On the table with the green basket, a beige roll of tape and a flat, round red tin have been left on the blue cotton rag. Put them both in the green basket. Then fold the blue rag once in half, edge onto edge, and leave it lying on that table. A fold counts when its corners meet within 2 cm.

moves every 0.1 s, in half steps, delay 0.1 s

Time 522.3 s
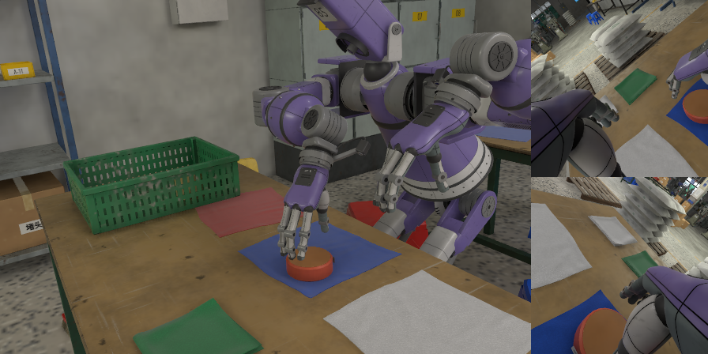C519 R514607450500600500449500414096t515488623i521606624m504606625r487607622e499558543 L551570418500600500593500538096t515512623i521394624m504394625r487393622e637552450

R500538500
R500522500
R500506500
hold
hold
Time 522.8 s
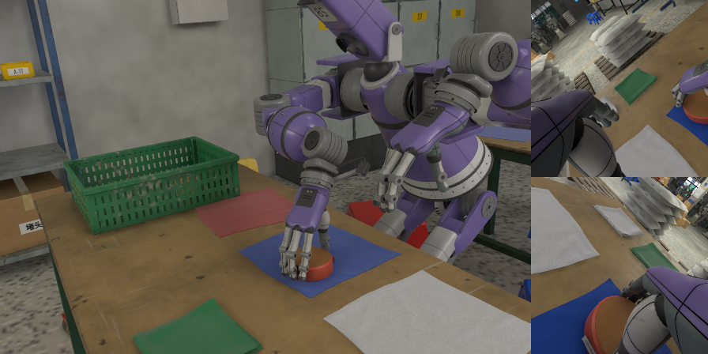C519 R514614450500600500449500414096t515488623i521606624m504606625r487607622e499561543 L551570418500600500593500538096t515512623i521394624m504394625r487393622e637552450

hold
Rt500504501i500498501m500497500r500497500
Rt500506501i500495501m500495500r500495500
Rt500507501m500495500
Rt500506501i500494500m500495500r500496500
Ri500494500m500495500r500495500
Rt500498500i500499500m500499500r500495500
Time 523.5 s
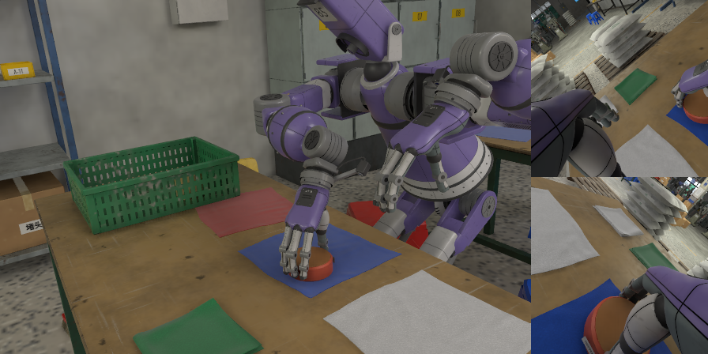C519 R514614450500600500449500414092t515494624i521600625m504601625r487601622e499561543 L551570418500600500593500538096t515512623i521394624m504394625r487393622e637552450

Rt500514503i499492502m500495500r500495500
Rt501532504i499483503m500491501
R500498500t501545500i499474502m500486501
R500480500i499473501m501485500r500493500
R497458501t500540498i499472501m501484500
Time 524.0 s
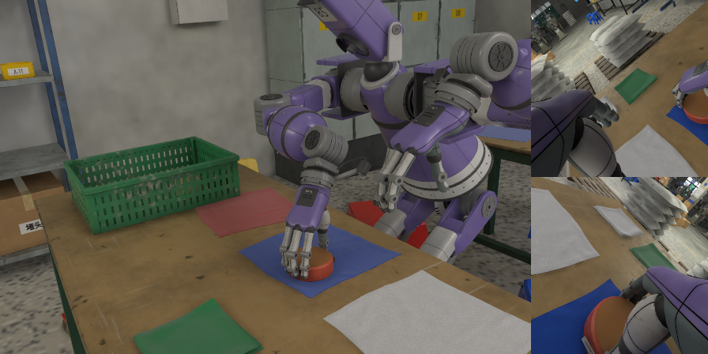C519 R514613450500600500449500414084t516500626i521598626m503600626r487596622e499560543 L551570418500600500593500538096t515512623i521394624m504394625r487393622e637552450

R494436504r501492501
R489420511r501492501
R480418518i499475501
R476432523
R483460515
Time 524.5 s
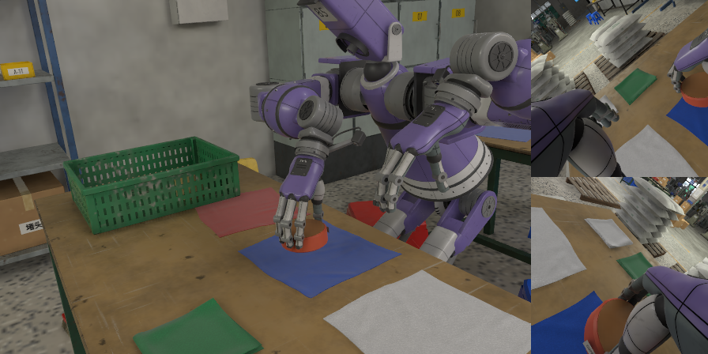C519 R511596453500600500449500414082t516500626i521595626m504598626r487594622e495550546 L551570418500600500593500538096t515512623i521394624m504394625r487393622e637552450

R494484504
hold
hold
R476488523500502500500t498540498r501494500
R452480546500504500500
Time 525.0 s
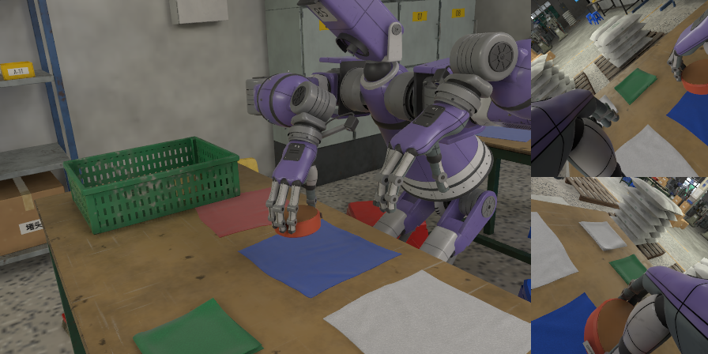C519 R509592455500600500449500414082t516500626i521595626m504598626r487594622e493549549 L551570418500600500593500538096t515512623i521394624m504394625r487393622e637552450

R434472560500506500500
R430470565500508500500
R426468568502510501500
R426470570502510501500
R428470569500510500500
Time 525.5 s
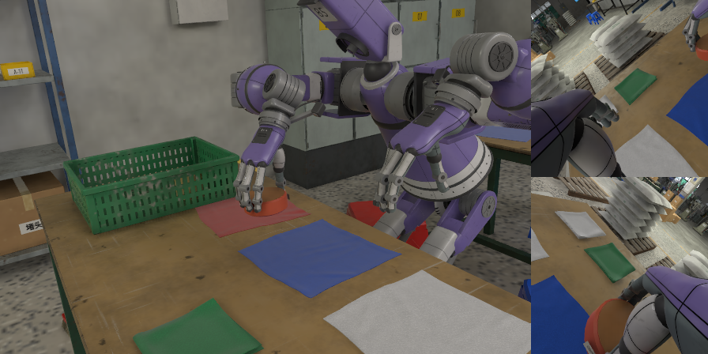C519 R490585472500600500442500418082t515500626i521595626m504598626r487594622e481546567 L551570418500600501593500538096t515512623i521394624m504394625r487393622e637552450

R429470567500512500500
R424468567502512501500
R426468568502512501500
R428472569500512500500
R426474568500514500500t499539498r502493500
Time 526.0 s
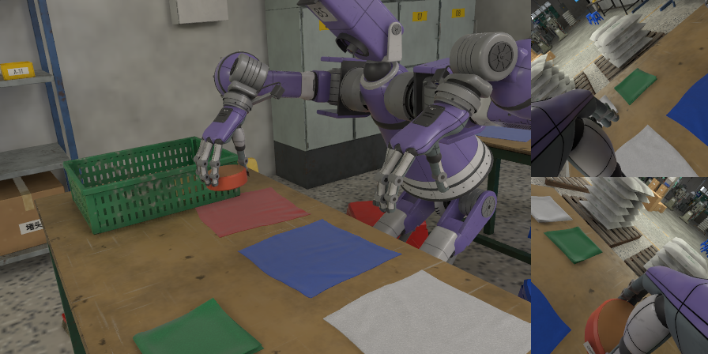C519 R470578491500600500434500425082t515500626i521595626m504598626r487595622e475544585 L551570418500600501593500538096t515512623i521394624m504394625r487393622e637552450

R426478568502514501500
R424482569502512501500
R423488571500512500500
R423492571500512500500
R426496570502512501500
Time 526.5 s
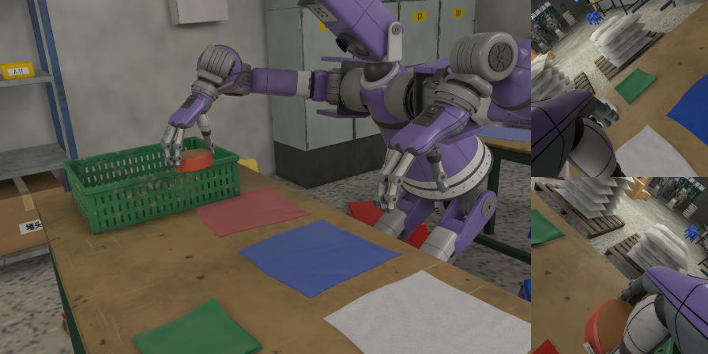C519 R449574510500600500425500434082t514500626i521595626m504598626r487594622e473544601 L551570418500600500593500538096t515512623i521394624m504394625r487393622e637552450

R423496571502512501500
R426496570499510502500
R426498570499510502500
R425498572500510500500
R423500571500508500500
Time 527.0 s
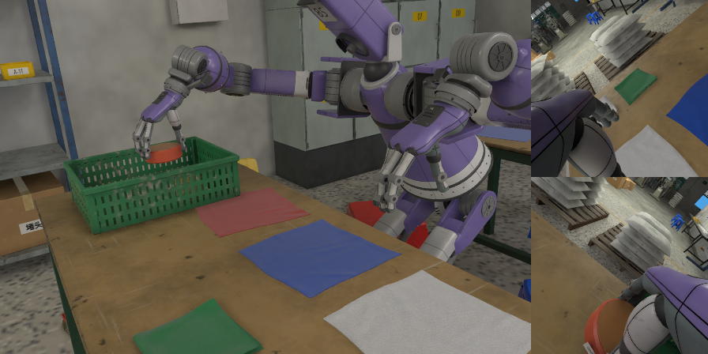C519 R428574530500600500419500442082t514500626i521595626m504598626r487594622e474546613 L551570418500600500593500538096t515512623i521394624m504394625r487393622e637552450

R430514565
R433534562502504501500
R450560547t501539498i499477500m500486499r501492501
R467582530
R486592514499500502500
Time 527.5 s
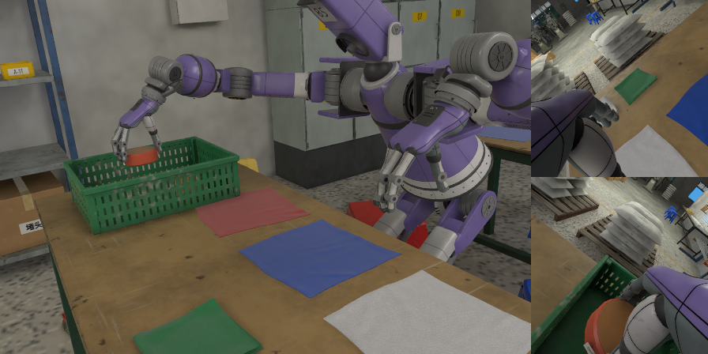C519 R411585545501600500417501445082t514500626i521594626m504598626r487594622e474553618 L551570418500600500593500538096t515512623i521394624m504394625r487393622e637552450

R496592505
R502584501
R501570498
R503554499
R502536501
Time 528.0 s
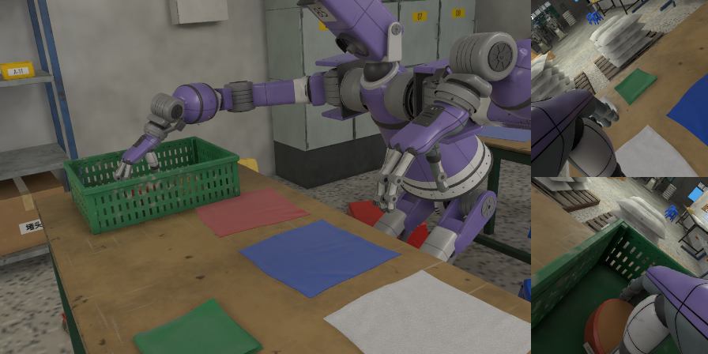C519 R409608546500600500417500445082t515499626i521594626m504597626r487594622e475562620 L551570418500600500593500538096t515512623i521394624m504394625r487393622e637552450

R500514500e500500500
R500502500e497494497
hold
hold
hold
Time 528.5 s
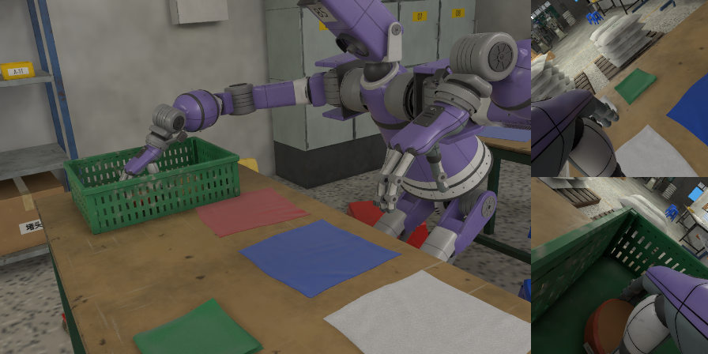C519 R409612546500600500417500445082t515499626i521594626m504597626r487594622e475562620 L551570418500600500593500538096t515512623i521394624m504394625r487393622e637552450

hold
R500498500t501520501i499489501m500493500r500497500
Rt499500500i500499500m500499500r500500501
Rt500499500i500501500m500501500r500501500
R502498501t499499500i500502500m500502500r500502500
Rt500499500i500502500m500503500r500503500
Ri500503500m500503500r500503500
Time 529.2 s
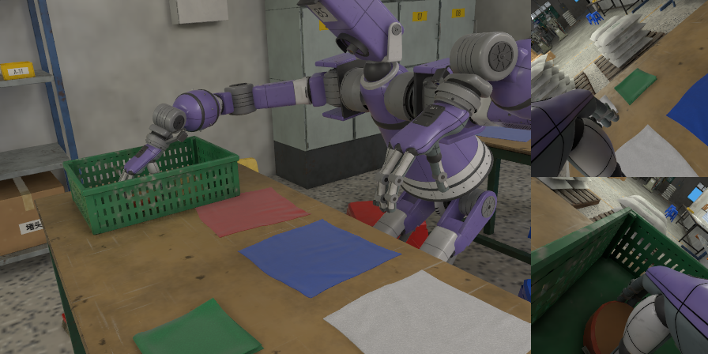C519 R409611546500600500417500445088t515495625i522597626m504600626r487597622e475562620 L551570418500600500593500538096t515512623i521394624m504394625r487393622e637552450

Rt500495499i500507499m500506500r500508500
Rt500494499i500507499m500506500r500509499
Rt500494498i500505498
Rr500504499
Rt500498499
Ri500504499
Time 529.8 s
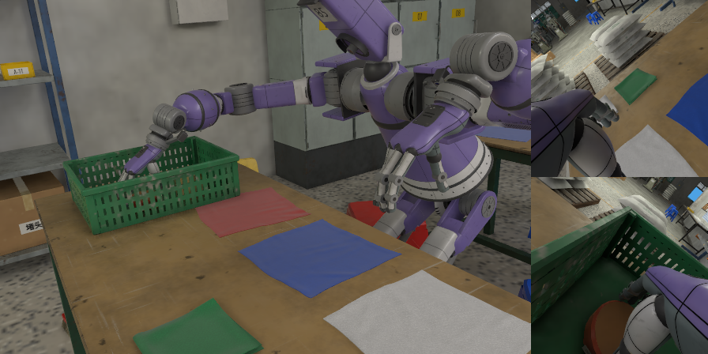C519 R410611546500600500417500445096t515489623i521601626m504606626r487606622e475562620 L551570418500600500593500538096t515512623i521394624m504394625r487393622e637552450

Rt500499500
hold
hold
hold
hold
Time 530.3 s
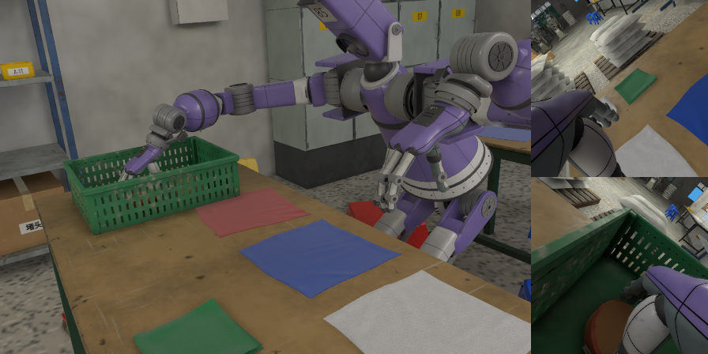C519 R410611546500600500417500445096t515488623i522604625m504606626r487607621e475562620 L551570418500600500593500538096t515512623i521394624m504394625r487393622e637552450

hold
R500486500
R500462500
R500438500
R500420500
R501412498
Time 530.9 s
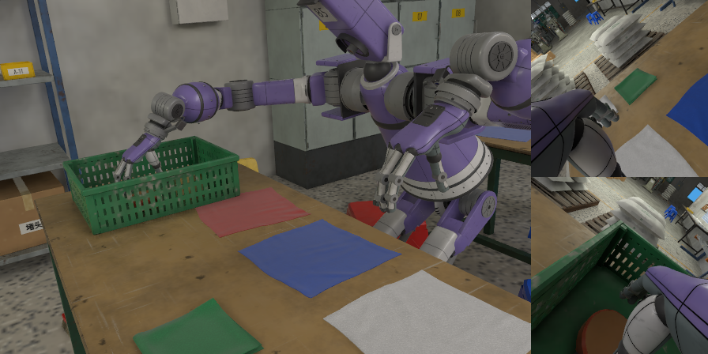C519 R410599547500600500417500445096t515488623i522605625m504606626r487607621e475558620 L551570418500600500593500538096t515512623i521394624m504394625r487393622e637552450

R507406494
R515412489
R521420485
R518446488
R509474493
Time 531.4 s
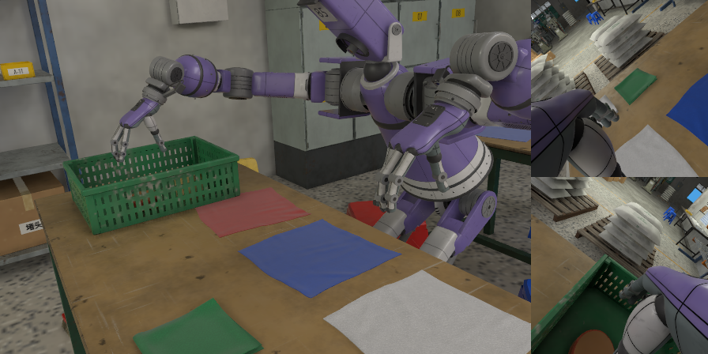C519 R413577544500600500416500445096t515488623i522605625m504606626r487607621e474549617 L551570418500600500593500538096t515512623i521394624m504394625r487393622e637552450

hold
hold
R522502476t500502501i499497501m500497500r500497500 L485508505t500498501i500502501m500503500r500503500
R547502452t500508502i499491501m500492500r500491500 L470516512500498500500t500492501i500508501m500508500r500508500
R561502436t500511501i500488500m500488499r500487500 L462520515500496500500t500489501i500511501m500512500r500512500
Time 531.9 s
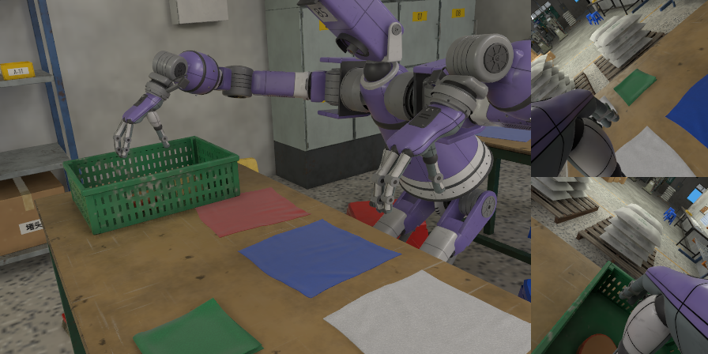C519 R419577538500600500416500445096t515491624i521601626m504603626r487603621e474548615 L548572420500600500592500538096t515509624i521397625m504397625r488397622e635552449

R568502430500498500500t500513501i500489500m500489500r500488500e496488471 L459520516500496500500t500488500i500513500m500512500r500512500
R572504425t500510500i500491500m500489500r500488500 L457524517500494500500t500488500i500511500m500512500r500512500
R571506427t500510500i500488500m500488500r500487500 L454526519500492500500t500487500i500512500m500512500r500512500
R572510425501498498500t500510500i500489500m500488500r500488500 L452528520500492500500t500486500i500512500m500512500r500512500
R572516425t500510500i500490500m500488500r500488500 L452528520500492500500t500487500i500512500m500512500r500512500
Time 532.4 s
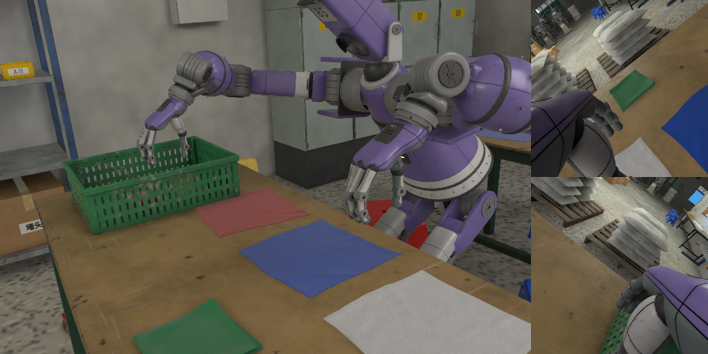C519 R438578518500600500417500444060t515508625i521582626m504584625r487583621e473546604 L535579425500600501590499544058t515490624i521417625m504416625r488416622e627554445

R571522427t500509500i500489500m500488500r500488500 L454530519500492500500t500489500i500512500m500512500r500512500
R571526427t500509500i500495500m500489500r500495500 L454532519500492500500t500491500i500505500m500510500r500507500
R569530428500498500500t500509500i500494500m500495500r500495500 L457534517500492500500t500498500i500505500m500505500r500505500
R569536428t500502499i500496499 L457536517500492500500t500498500i500503500m500503500r500503500e465504491
R568540430t501514497i500488498m500495499 L457538517500490500500
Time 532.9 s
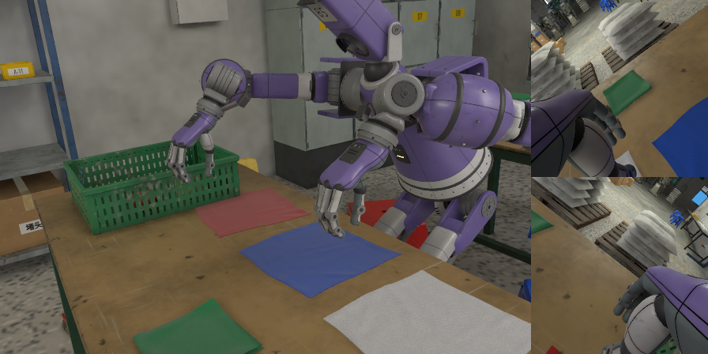C519 R458586498500600501418501443036t515521625i521571626m504572625r487571622e474548587 L523588430501600501586499551035t515479624i521429626m504429625r488428622e617556442

R565538433500498500500t500503500i500499500m500498500 L462538515498492499500t500490498i500506499m500504499
R567540432t501510498i500496499m500497499 L464540514500494500500t499500500i500501500m500501500
R565542433t500497501i500505501m500501500 L470538512500494500500t500493499i500504499m500502499
R563542437 L472536511500494500500t500503501i500498500m500498500
R560540440498498499500t499495501 L474534511499496502500i500498500
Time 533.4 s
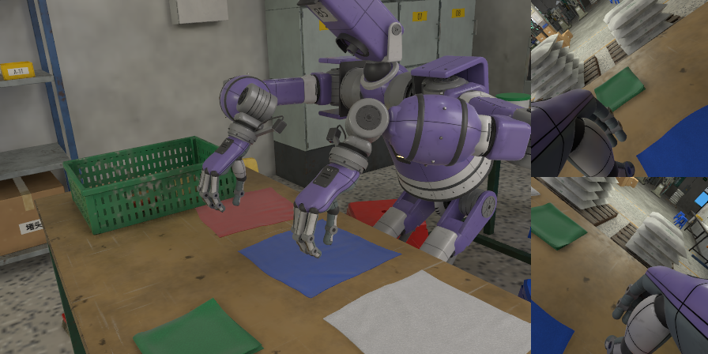C519 R476597480500600501418501442028t516526624i521569625m504569625r487571621e480553568 L513598433501600501582498557026t515473624i521433625m504432625r488429622e608560441

R550534449 L479528509499496502500
R539526461 L486522508
R522516476500500500500 L492514503
hold
hold
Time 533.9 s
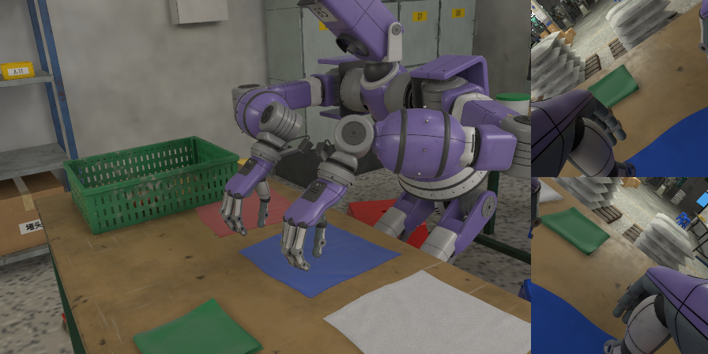C519 R484603470501600501419501442031t515524624i521570626m504569625r487571621e485556559 L510603435500600501581499558031t515476624i521431625m504430625r488429622e605562440

hold
hold
R499520502 L499520502
R499542502 L497542501
R499550502 L497548501
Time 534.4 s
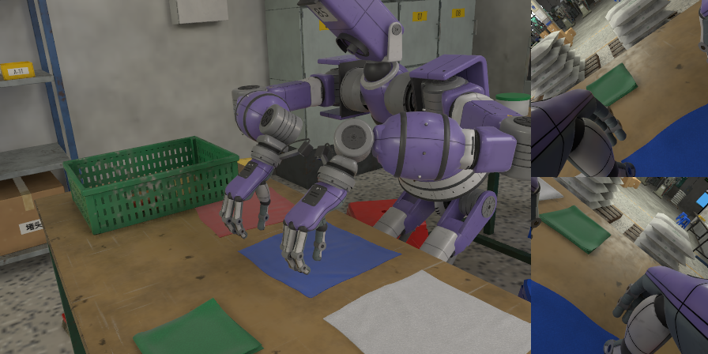C519 R484607471501600500419501442031t515524624i521570626m504569625r487571621e485558559 L510607435500600501581499558031t515476624i521431625m504430625r488429622e605563441

R499548502 L499546502
R500536500 L499536502
R500526500 L500528500
R500514500 L501516498
hold
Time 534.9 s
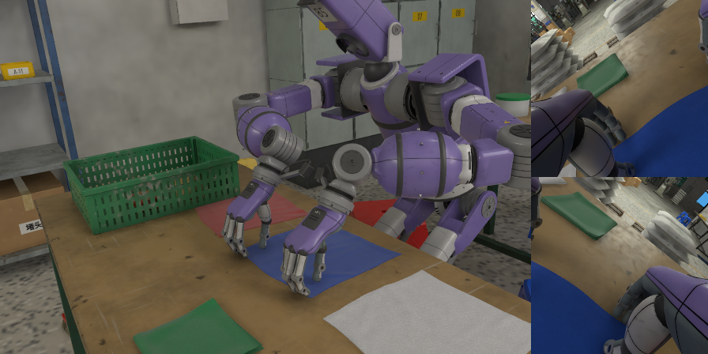C519 R484616471501600501419501442031t515524624i521570626m504569625r487571621e485562559 L510617435501600501581499558031t515476624i521431625m504430625r488429622e605566441

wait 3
R500504500 L500502500
L500504500
R500504500
hold
hold
R500506500t500505500i500495500m500496500r500495500 L500504500t500495500i500504500m500504500r500505500
R500508500
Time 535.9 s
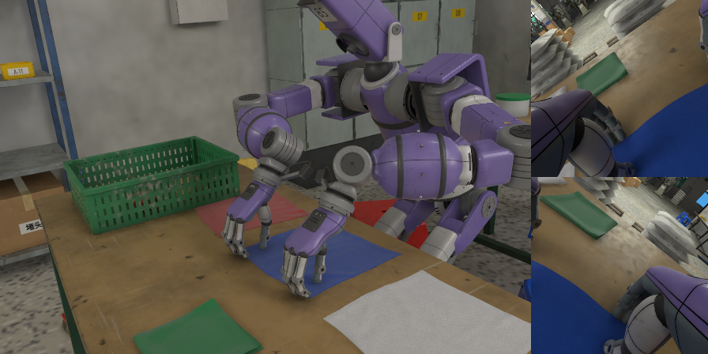C519 R484617471500600500419500442030t515524624i521569625m504569625r487570622e485563559 L510617435500600501581499558030t515476624i521431625m504430625r488430622e605566441

Ri500495500m500496500r500495500 L500506500t500495500m500504500r500505500
Rt500504500i500494500m500496500r500495500 Lt500495500i500504500m500504500r500505500
Rt500504500i500494499m500496500r500495500 Li500504500m500504500r500505500
Ri500493499m500496500r500495500 Lt500495500i500504500m500504500r500505500
Rt500504500i500493499m500495500r500495500 Lt500495500i500504500m500504500r500505500
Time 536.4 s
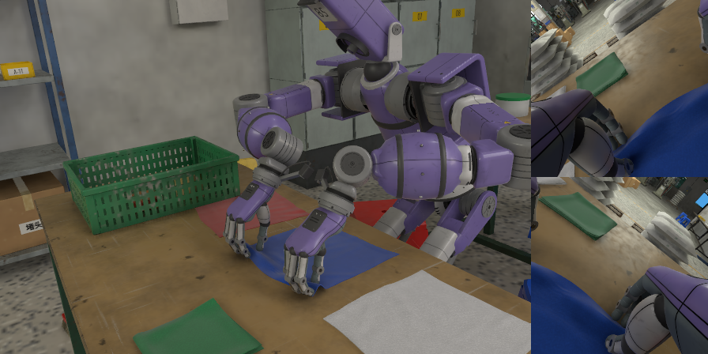C519 R484617471500600500419500442016t515531624i521562625m504562625r487561622e485563559 L510617435500600501581499558018t515470625i521438625m504437625r488439622e605566441

Rt500504500i500496500m500496500r500495500 Lt500494499i500504500m500504500r500505500
Ri500496500m500495500r500495500 Lt500494499i500504500m500504500r500505500
Rt500504500i500496500m500495500r500495500 Lt500494500i500505500m500504500r500505500
Rt500504500i500496500m500495500r500495500 Li500505500m500504500r500505500
Rt500504500i500496500m500495500r500495500 Lt500496500i500505500m500504500r500505500
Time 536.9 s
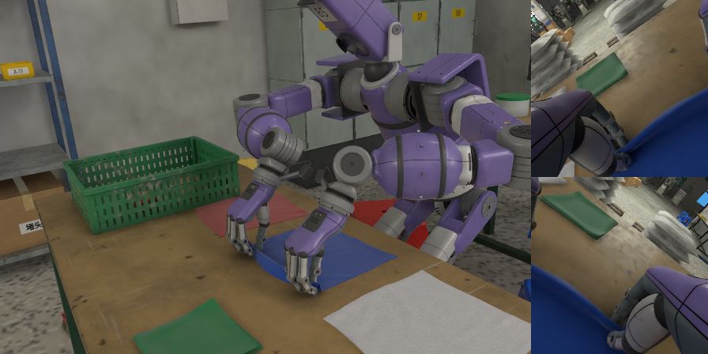C519 R484617471501600500419501442005t515536624i521555625m504555625r487554622e485563559 L510617435500600501581499558005t514463625i521443626m504443625r488446622e605566441

Rt500505500i500496500m500495500r500494500 Lt501495500i500505500m500504500r500506500
Rt500505500i500495500m500495500r500495500 Lt501494499i500506499m500504500r500505500
Rt500505500i500495500m500495500 Lt500498499i500507499m500505500
R497506501t500501500i500494499 L500506500i500503499m500505500
R499496502t501509498m500497499 L500494500m500505500
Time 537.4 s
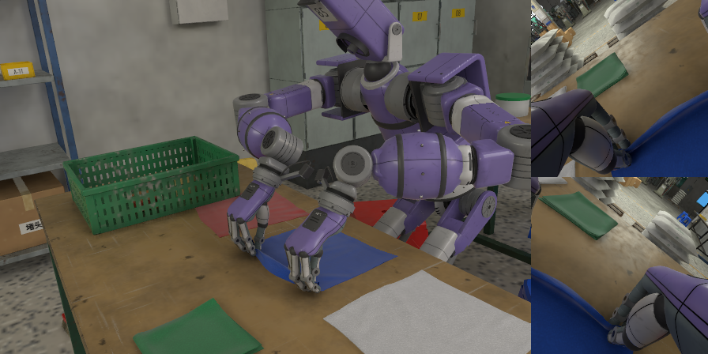C519 R484616471501600500419501442000t515537625i521552626m504549626r487547622e485562559 L510617435500600501581500558000t515463625i521446627m504449625r488452622e605566441

R499482502t502521493i499489496m501494497 L500480500t501493498i499507498m500501499
R500464500t503531487i498483493m501491495 L500466500t502481494i499511496m500503498e501484498
R500458500t503533485i498481492m501491495 L500460500t504471488i498516493m500505496e499480497
R500472500m501491495 L500472500t504469486i498518492m501507496
Rt504533485
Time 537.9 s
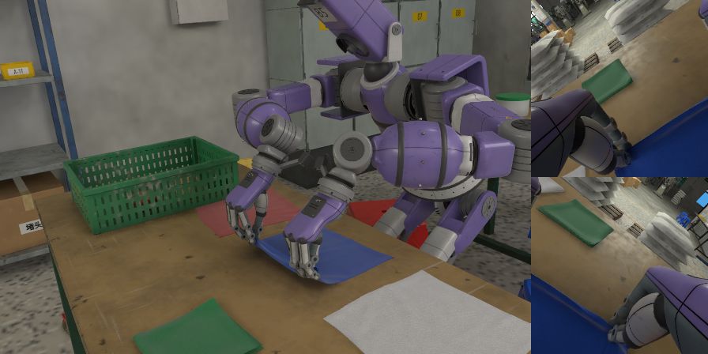C519 R484609471501600500419501442000t514539625i520552626m502547625r487547622e485559559 L510609435500600501581499558000t515461625i523449626m504451625r488453622e605563441

Lt503470486m501507496
hold
R498496499 L499496497
R494476498i500480491 L495476496
R490454494 L490454492
R487436490 L487436490
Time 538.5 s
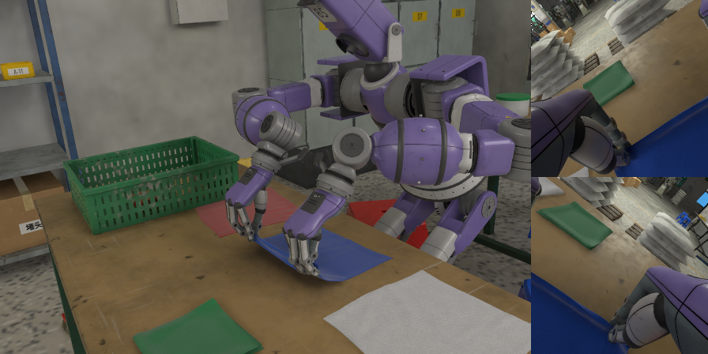C519 R483605470501600500419501442000t514539625i520552626m502547625r487547622e485556559 L509606435500600501581499558000t515461624i522448626m504451625r488453622e604562440

R485426490 L485426490
R483420489 L484420487
R482418486 L484418487
R482418486 L484418487
R481416488 L482416486e467466502
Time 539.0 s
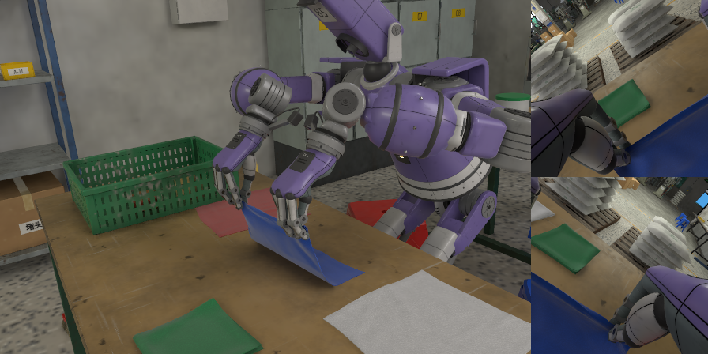C519 R479584467501600501419501442000t515539625i520552626m502547625r487547622e488544556 L504584432500600501581499558000t515461624i522448626m504451625r488453622e596556440

R483422489e522448487 L484420487e481478504
R483422489e528438487 L484422487e463464507
R485434490e528446489 L485436490
R488448491e524466488 L488448491
R493470495e514482491 L493470495
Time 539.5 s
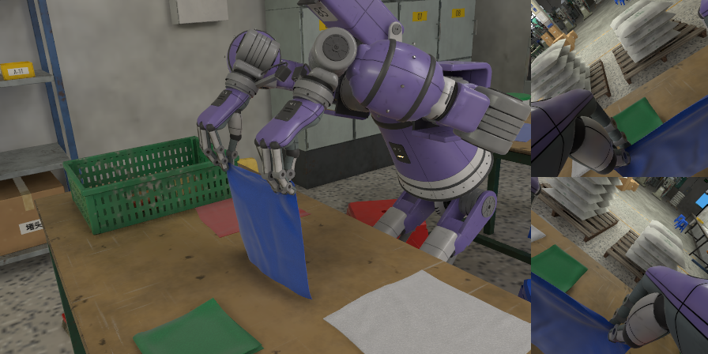C519 R474564464501600501419501442000t515539625i520553626m502547625r487547622e495531552 L500564428500600501581499558000t515461624i522448626m504451625r488453622e587547441

hold
hold
hold
hold
hold
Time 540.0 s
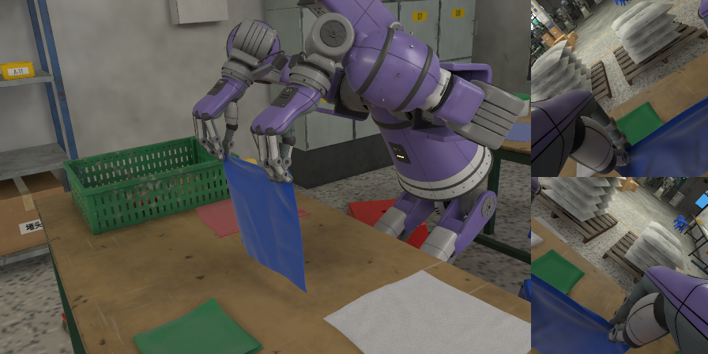C519 R474562464501600501419501442000t515539625i520552626m502547625r487547622e496530552 L500562428500600501581499558000t515461624i522448626m504451625r488453622e587547442

hold
hold
hold
R516510513 L517510511
R535522526 L535522525
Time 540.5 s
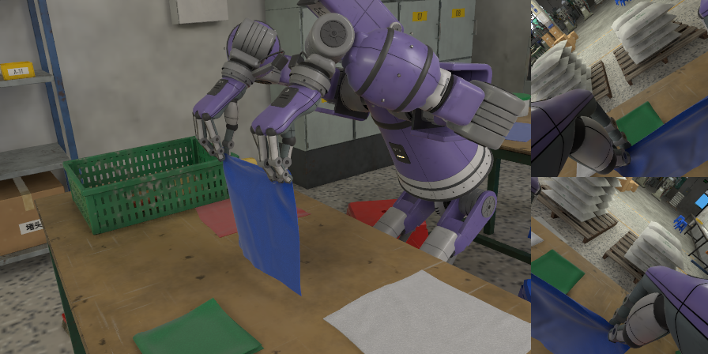C519 R474562464501600501419501442000t515539625i520552626m502547625r487547622e495530553 L500562428500600501581499558000t515461624i522448626m504451625r488453622e588548441

R548530536 L549530534
R554536538 L554536538
R553542540 L556542539
R553546540 L554546538
R550548537 L553548536
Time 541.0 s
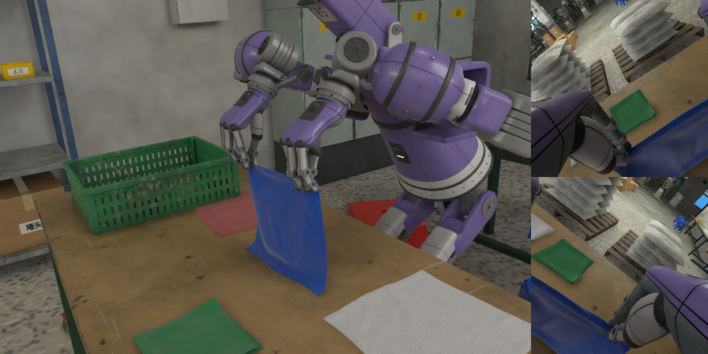C519 R488572474500600500419500442000t515539625i520552626m502547625r487547622e487532562 L513572438500600500581500558000t515461624i522448626m504451625r488453622e604553440

R548550536 L551550535
R548552536 L549552534
R548554536 L549554534
R547552533 L549554534
R543550532 L545550533
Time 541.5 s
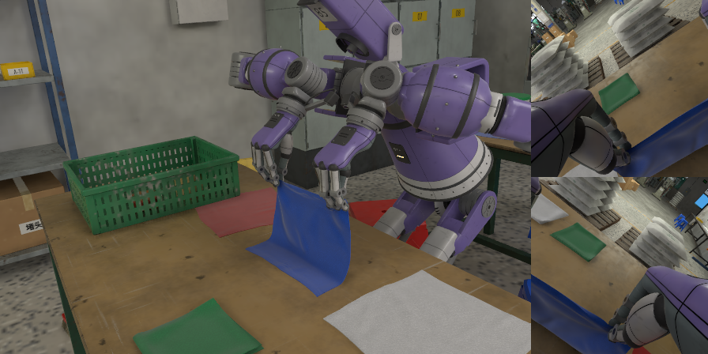C519 R502586484501600500419500442000t515539625i520553626m502547625r487547622e484537565 L527586448500600500581500558000t515461624i522448626m504451625r488453622e620556443

R538544528 L540546529
R528532522 L531534521
R516520513 L517520511
hold
R500500500
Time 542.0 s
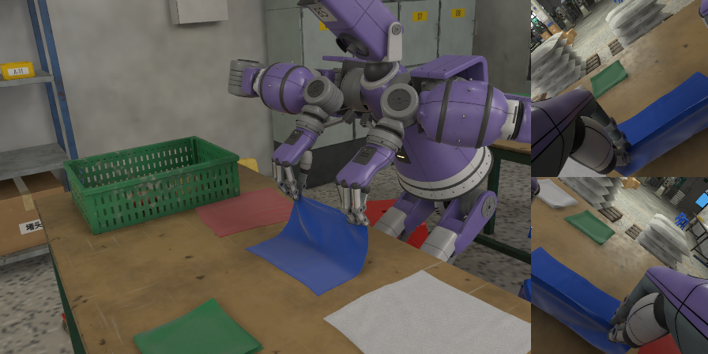C519 R509595489501600500419501442000t515539625i520553626m502547625r487547622e484540564 L535595454500600501581500558000t515461624i522448626m504451625r488453622e627556445

hold
R496500499 L499500497
R481502488 L484502487
R466506476 L467506474
R454512469 L454512465
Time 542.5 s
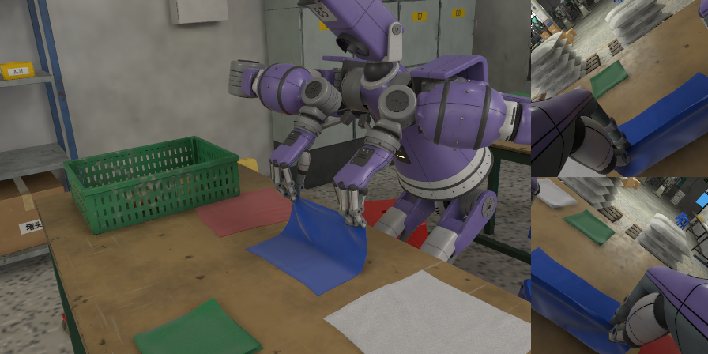C519 R506595487501600500419501442000t515539625i520553626m502547625r487547622e484541564 L531595451500600501581499558000t515461624i522448626m504451625r488453622e624557444

R449516465 L451516461e455506489
R447524464 L451524461
R450532468 L454530465
R454542469 L457540466
R459546473 L462546470
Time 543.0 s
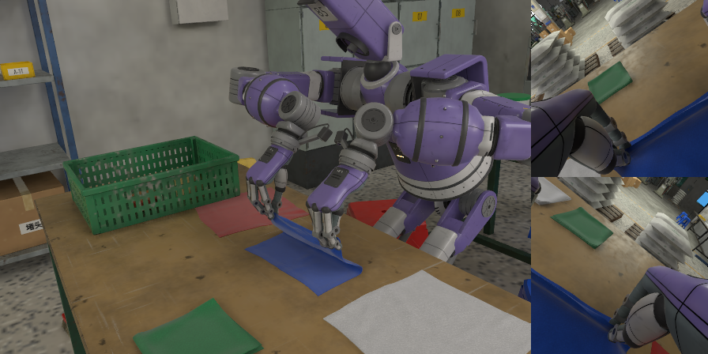C519 R493602477501600501419501442000t515539625i520553626m502547625r487547622e484546562 L518602441501600501581499558000t515461624i522448626m504451625r488453622e612560441

R469550481 L473550476
R477550487500502500500 L481550482
R486544492 L489544489
R494534498 L498534495
R497518501 L501518498
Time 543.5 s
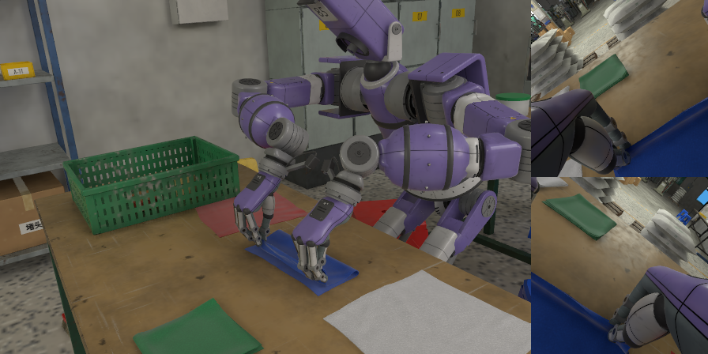C519 R488614474501600501418502442000t515539625i520553626m502547625r487547622e485553560 L513614437501600501581499558000t515461624i522448626m504451625r488453622e608564441

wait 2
Ri499480491
Rt503522491i500488495m502498498r500505500 Lt503480491i498511495m500501498r499495500
Rt501502497i501505500m501510500r499514501 Lt501498498i499496499m500490500r499485501
Rt500488499i499510499m501516500r500516501 Lt500512500i499486500m500483501r500483500
Rt499485500i499516500m501515500r500517500 Lt501515501i500482500m501484501r501488500
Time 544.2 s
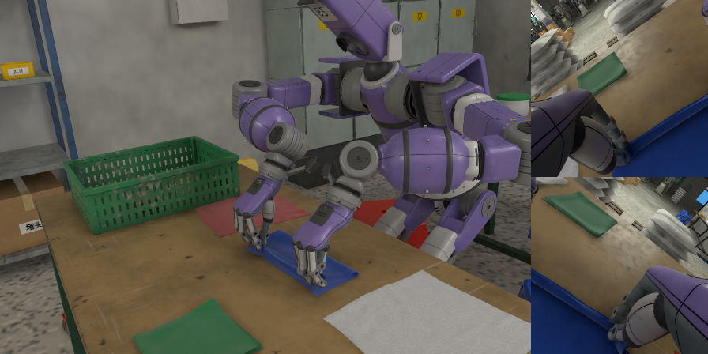C519 R488615474501600501418501442000t516541624i522556626m503552625r487556622e485554560 L513615437500600501581499558000t514459623i521445626m504446624r487444622e608565441

Rt499484501i499513499m501513500r501509499 L501500498500502500500t500515501i500486499m500490501r501492499
Rt500493500i500506499 L500500500t500506500i500495499
Rt500499500i500500499m500503500 Li500501500
hold
Lr500499500
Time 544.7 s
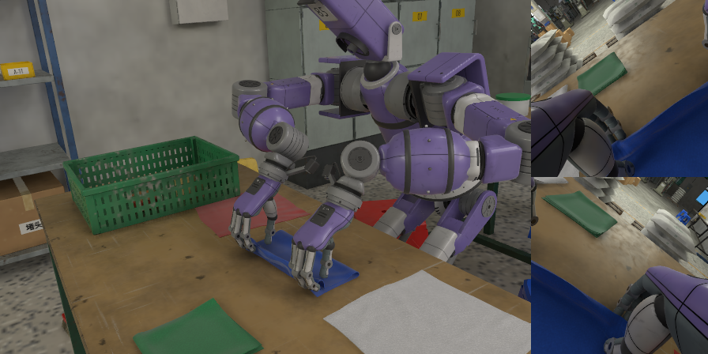C519 R487615474501600501418501442027t515526624i521568625m504568625r487568622e485554560 L513615437501600501582499557027t515474624i521432625m504432626r488433621e609565441

hold
hold
R500480500 L500480500
R499460502 L500460500e499482497
R495444507 L507444494
R492436516 L514436486
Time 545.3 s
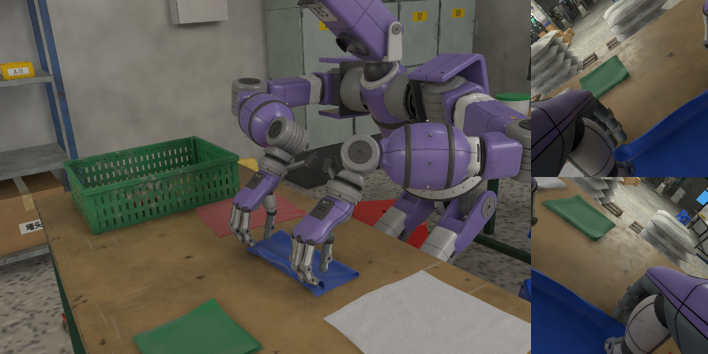C519 R487609474501600501418501442026t515526624i521567625m504567625r487568621e484550561 L513610437500600501582499557027t515474624i521432626m504432626r488432621e609562441

R479436537 L529436469
R470448559500498500500 L546448454
R461458573 L557458441500498500500
R459468578 L561466436
R460474575 L559472437
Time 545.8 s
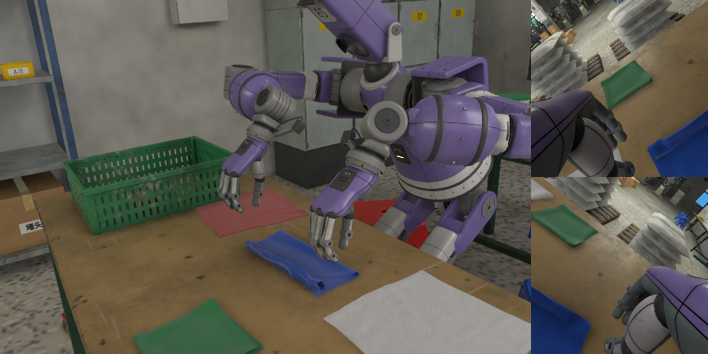C519 R480595489501600500419501442026t515526624i521567625m504567625r487568621e477543578 L525595425500600501581499558027t515474624i521432626m504432626r488432621e621557443

R462474571 L555476442
R467478562 L547478450
R475484548 L539484461
R485490526 L522490476
hold
